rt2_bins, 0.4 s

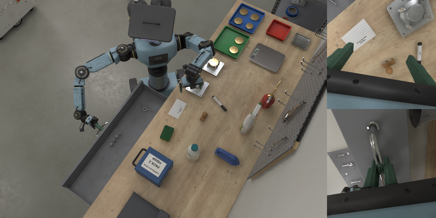R 513 -482 799, 71 70 1, 0 1 -100, 11. L 477 137 1085, 0 0 -100, 0 100 0, 110. Camera 1256 -148 2656, -40 5 -92, 20 98 -3

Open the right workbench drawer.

0 126 126 128 128 128 129 150 128 128 128 128 128 128 0
